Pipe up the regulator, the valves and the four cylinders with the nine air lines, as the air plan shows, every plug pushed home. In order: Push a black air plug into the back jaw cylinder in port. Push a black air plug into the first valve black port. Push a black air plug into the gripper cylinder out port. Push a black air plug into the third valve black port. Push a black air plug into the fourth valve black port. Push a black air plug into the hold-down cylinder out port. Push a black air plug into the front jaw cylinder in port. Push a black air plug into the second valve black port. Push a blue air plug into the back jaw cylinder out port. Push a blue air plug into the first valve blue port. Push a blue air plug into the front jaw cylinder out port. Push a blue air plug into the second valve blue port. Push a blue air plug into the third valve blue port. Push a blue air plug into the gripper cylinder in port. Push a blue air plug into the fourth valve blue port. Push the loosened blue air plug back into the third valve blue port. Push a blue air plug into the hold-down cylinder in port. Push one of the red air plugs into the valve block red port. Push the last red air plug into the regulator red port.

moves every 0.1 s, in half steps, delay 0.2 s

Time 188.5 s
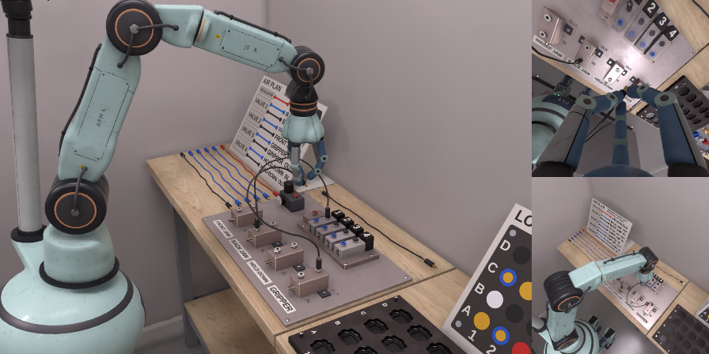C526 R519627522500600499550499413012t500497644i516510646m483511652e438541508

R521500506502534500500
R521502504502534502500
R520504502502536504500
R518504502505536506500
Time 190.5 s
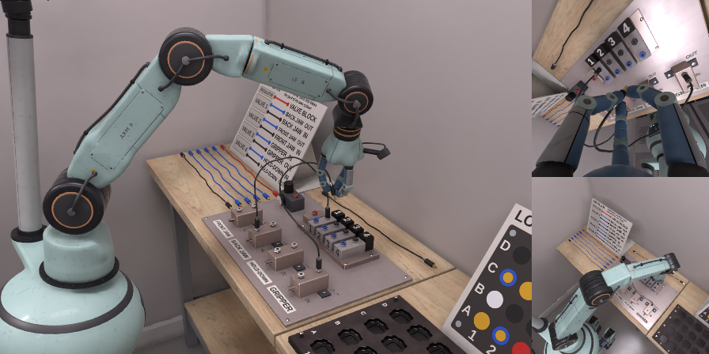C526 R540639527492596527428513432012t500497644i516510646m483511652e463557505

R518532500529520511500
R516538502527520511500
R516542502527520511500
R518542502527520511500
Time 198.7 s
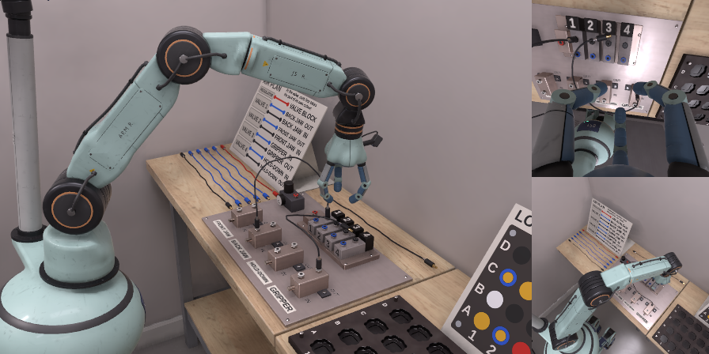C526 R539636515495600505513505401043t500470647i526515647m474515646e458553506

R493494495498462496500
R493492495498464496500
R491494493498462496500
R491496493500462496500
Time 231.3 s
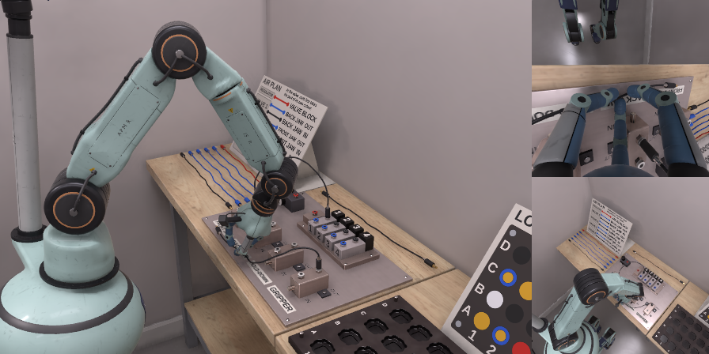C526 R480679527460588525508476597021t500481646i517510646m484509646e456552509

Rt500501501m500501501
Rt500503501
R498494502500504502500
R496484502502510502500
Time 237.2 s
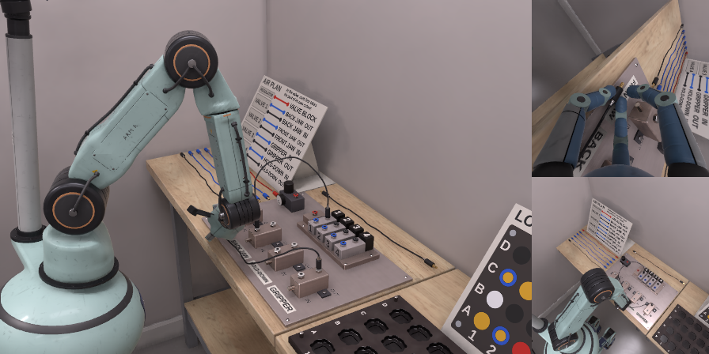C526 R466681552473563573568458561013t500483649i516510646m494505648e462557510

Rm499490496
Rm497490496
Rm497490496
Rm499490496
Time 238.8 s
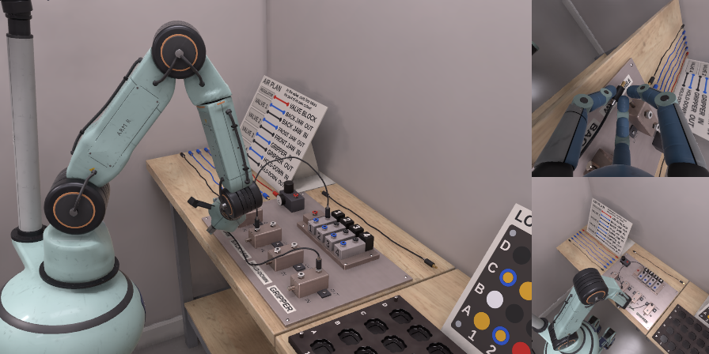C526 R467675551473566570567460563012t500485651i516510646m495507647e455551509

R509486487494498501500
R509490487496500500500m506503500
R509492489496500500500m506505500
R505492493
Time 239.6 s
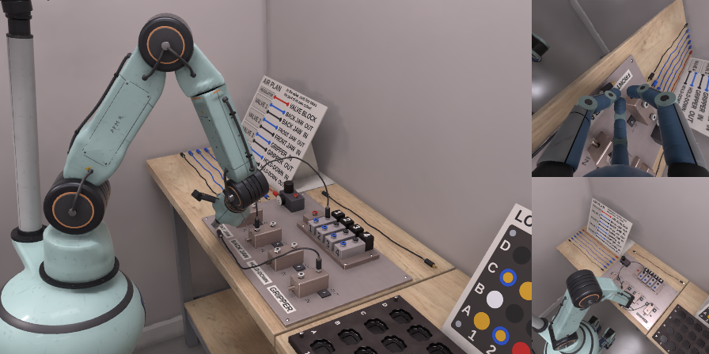C526 R469671547472569566566464566008t500492649i516510646m492504647e451548507

R496508502502504500500
R495512507504508500500t500491498
R495514507504510500500
R492516505506510501500
R492518505506510501500
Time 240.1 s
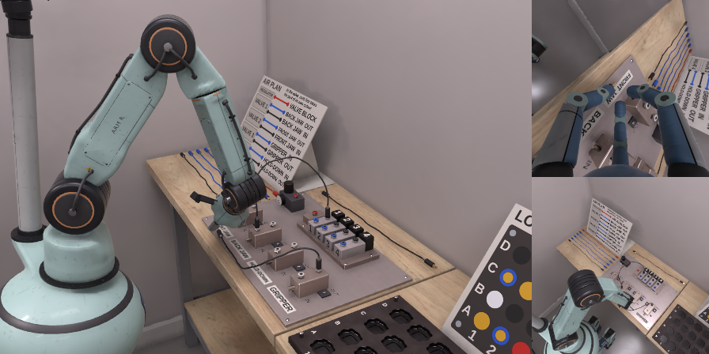C526 R468673548475568569569462562021t500481647i516510646m484509647e453549507

R496518504506512499500
R496518502504510500500
R498520500504508500500
R498518500504506500500
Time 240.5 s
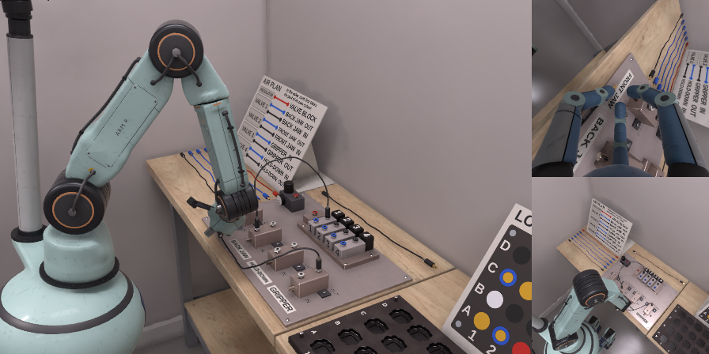C526 R467677549480565574574460555021t500481647i516510646m484509647e457552507

R498514502
R498510502502500500500
hold
hold
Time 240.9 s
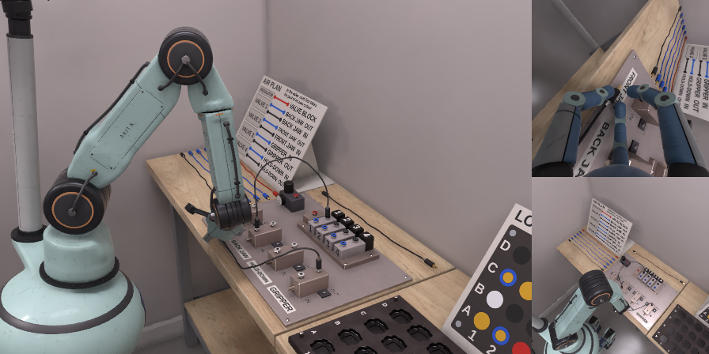C526 R467680550482563575575459552021t500481647i516510646m484509647e460555507

hold
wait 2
R500502498
R500504498
R500504500
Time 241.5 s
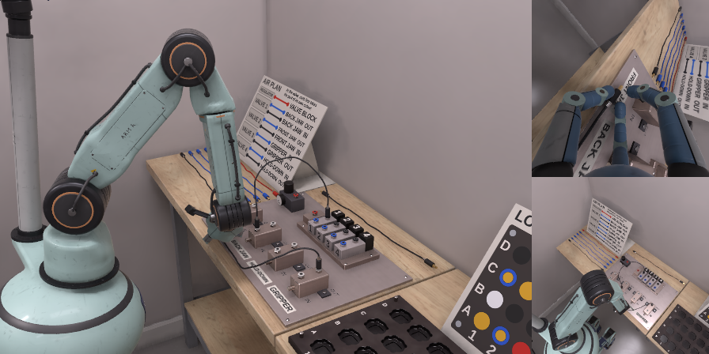C526 R467680550482563576575459552021t500481647i516510646m484509647e461555507

R500504500
hold
hold
hold
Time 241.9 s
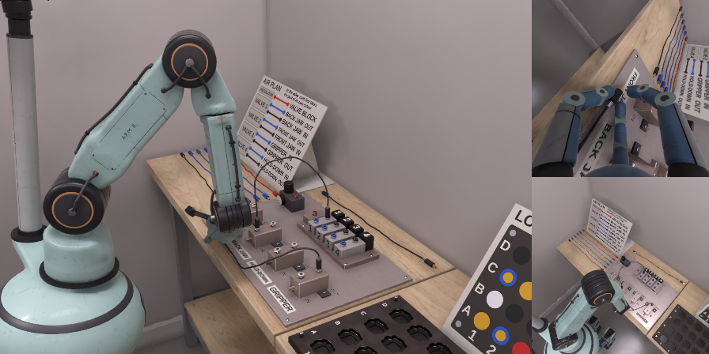C526 R467681549482563576575459552021t500481647i516510646m485510647e461556507

Rt500509500m506495501
hold
hold
Rt500510497m504497499
Rt500514495
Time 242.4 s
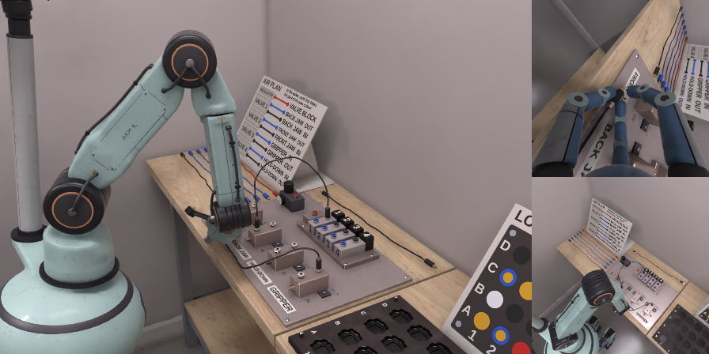C526 R467681549482563576575459552016t500485649i516510646m488508649e461556507

Rt500518492
Rt500521490
Rt500523487
R506500503t500524485
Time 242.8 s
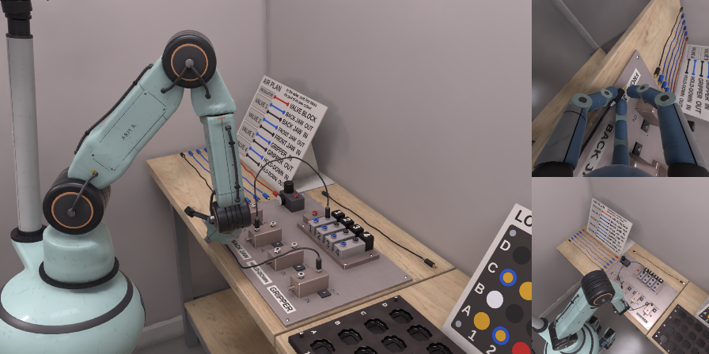C526 R466681549482563575575459552015t500488648i516510646m488509649e461556507

Rt500523485
hold
Rt500522484
Rt500521485
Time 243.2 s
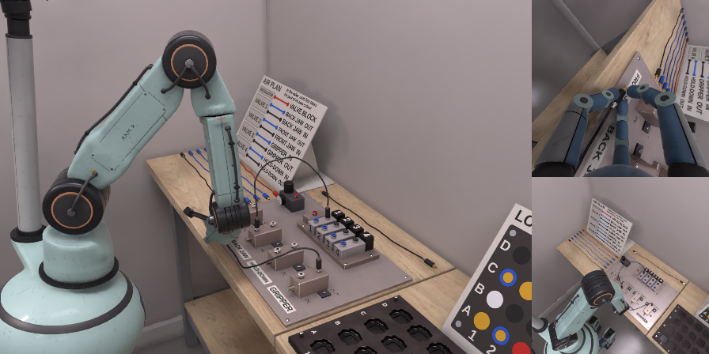C526 R466681549481563575575460552014t500490647i516510646m489511649e462556507

Rt500516488
Rt500503498
Rt500493506
Rt500488507
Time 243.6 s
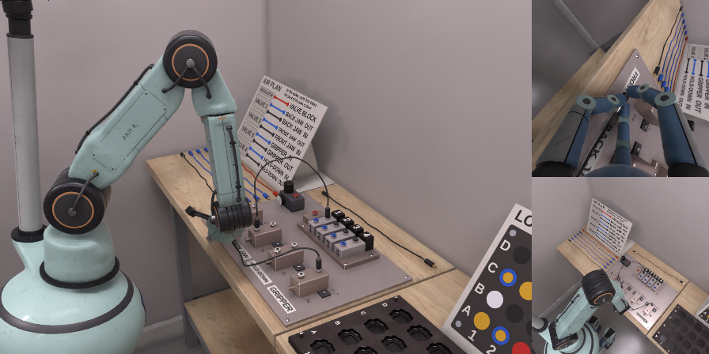C526 R467681549482563576575459552012t500501640i516510646m485517651e462556507

Rt500482508
Rt500479507
Rt500483506
Rt500505499
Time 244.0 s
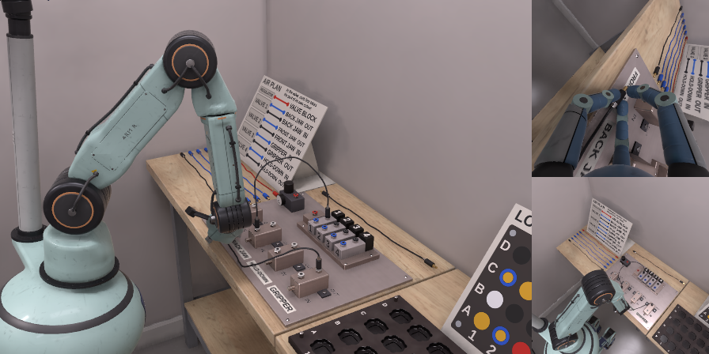C526 R467681549482563576575459552015t500487647i516510646m490509648e461556507

Rt500511497
Rt500516494
Rt500517492
Rt500514492
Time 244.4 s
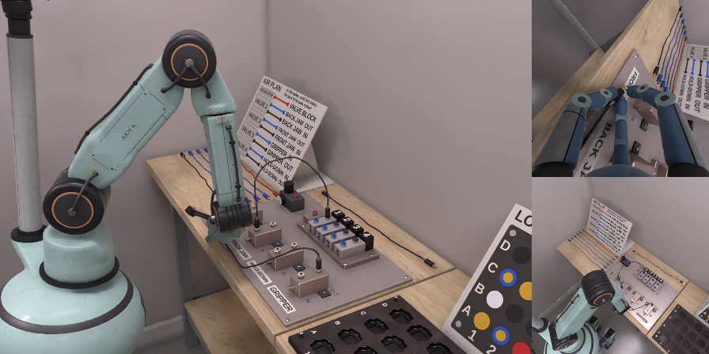C526 R467681549482563576575459552013t500491647i516510646m489511649e462556507

Rt500508493
Rt500500497
Rt500492501
Rt500486505
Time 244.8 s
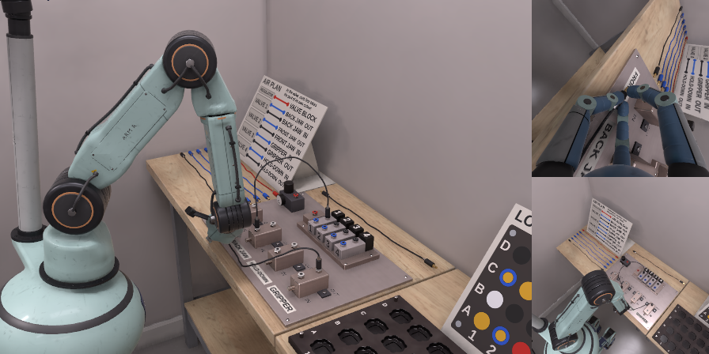C526 R467681549482563576575459552011t500498643i516510646m486514650e462556507

Rt500483507
hold
Rt500507501
Rt500509500
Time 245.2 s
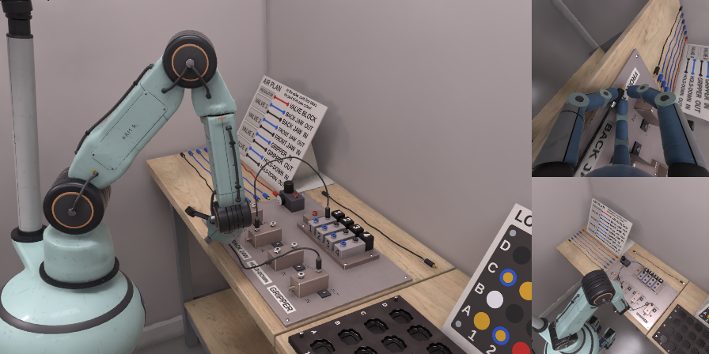C526 R467681549482563576575459552014t500486647i516510646m491508648e461556507

Rt500509500
Rt500512497
Rt500511495
Rt500509493
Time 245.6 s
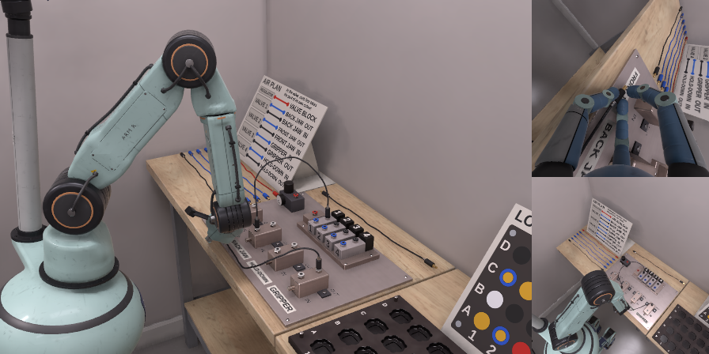C526 R467681549482563576575459552013t500490649i516510646m490511648e461556507

Rt500500496
Rt500493498
Rt500492498
hold
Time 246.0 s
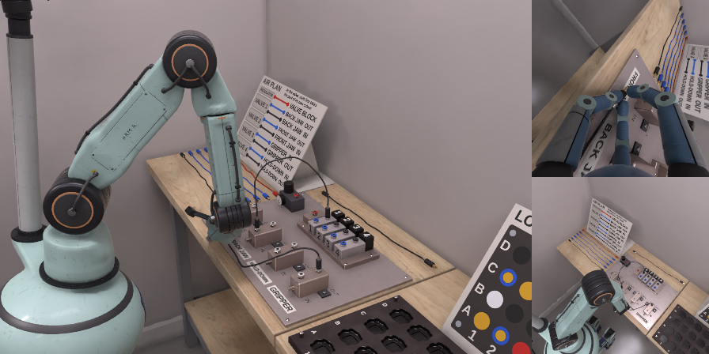C526 R467681549482563576575459552013t500494645i516510646m487512650e462556507

Rt500502503
Rt500508502
Rt500508502
Rt500508501
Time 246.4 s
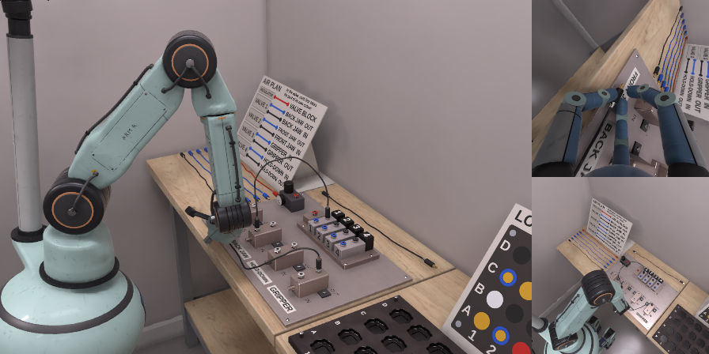C526 R467681549482563576575459552013t500488647i516510646m491509648e461556507

Rt500508499
Rt500506498
hold
hold
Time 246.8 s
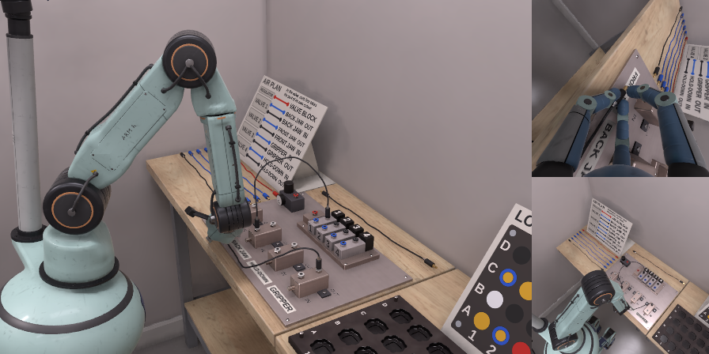C526 R467681549482563576575459552012t500493649i516510646m489512649e461556507

hold
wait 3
Rt500491500m501500500
Rt500491499m501500500
Rm500499500
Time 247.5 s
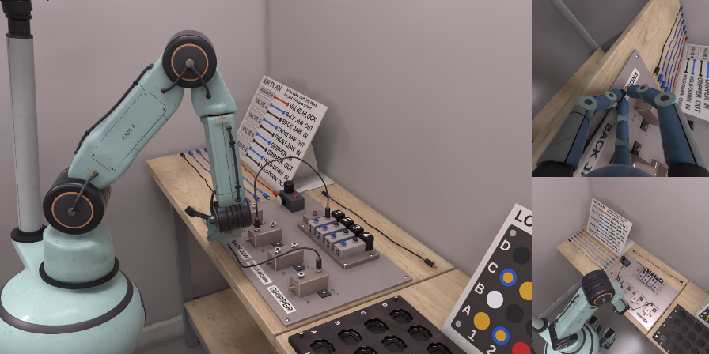C526 R467681549482563576575459552012t500493648i516510646m488512649e461556507

Rt500490499m499500500
Rt500490501
Rt500491503
Rt500496505
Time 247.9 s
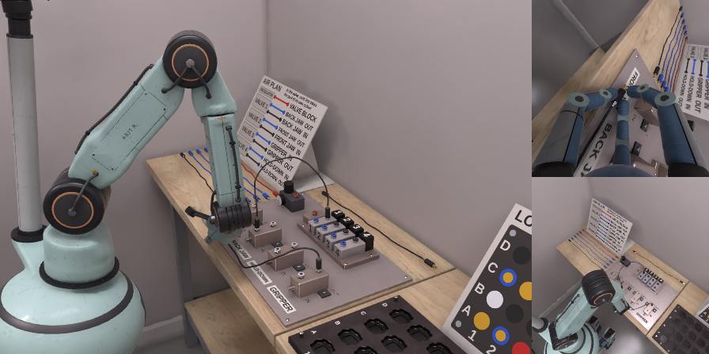C526 R467681549482563576575459552018t500485645i516510646m489512649e462556507

Rt500507503
Rt500508502
Rt500508501
Rt500504501
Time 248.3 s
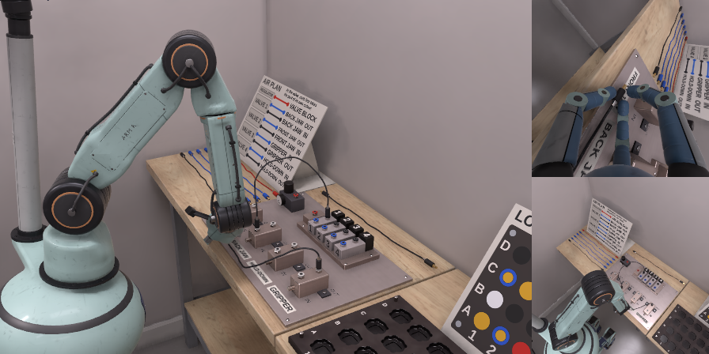C526 R467681549482563576575459552017t500487648i516510646m488513649e461556507

Rt500499501
Rt500493500
Rt500491499
Rt500491499
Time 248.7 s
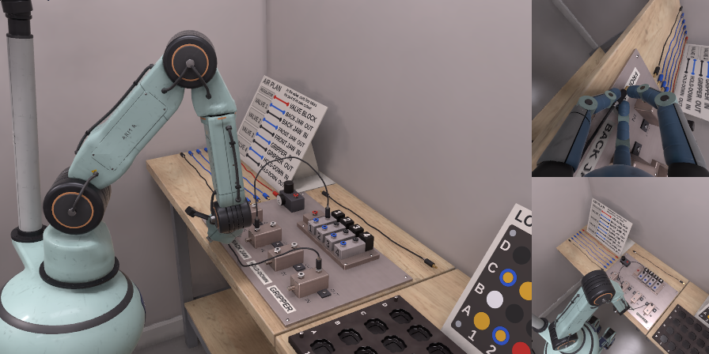C526 R467681549482563576575459552015t500492649i516510646m488514650e462556507

Rt500491498
Rt500490500
Rt500492502
Rt500497502m496496497
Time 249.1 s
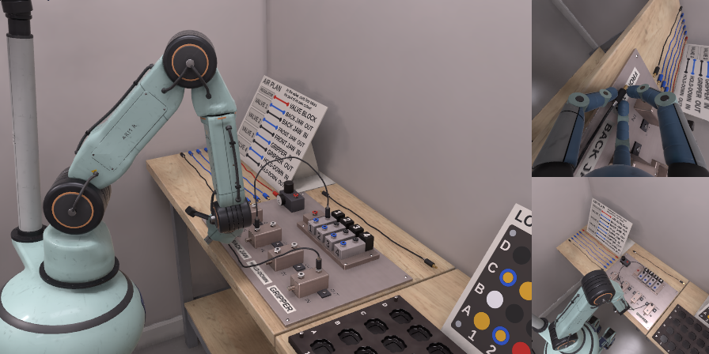C526 R467681549482563576575459552019t500485645i516510646m488513649e462556507

Rt500497502
Rt500496502
Rt500495502
hold
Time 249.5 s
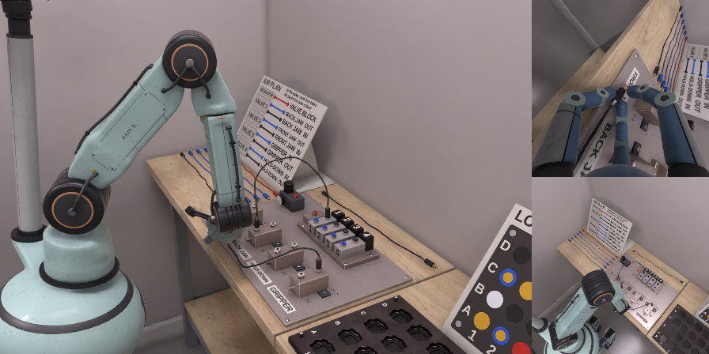C526 R467681549482563576575459552019t500484645i516510646m485509647e461556507

R498494504496500500500t500494502
R495482509488498499500
R492468515479496496500t500497501
R492462519475498497500t500501500
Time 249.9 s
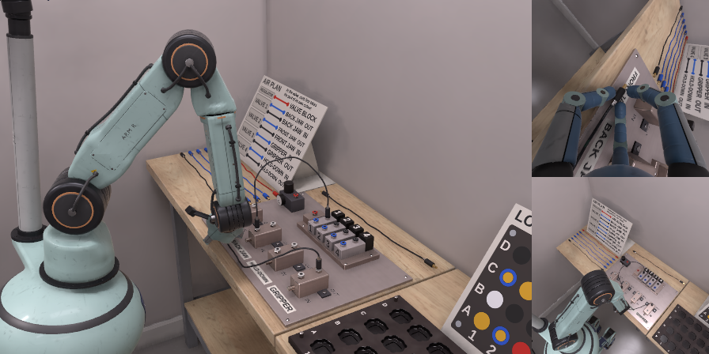C526 R467680550482565574575460553022t500480647i516510646m484509646e458553508

R494468517476504501500t500502499
R497480510479510506500
R497490506484518516500t500502499
R498496504490526521500t500501500
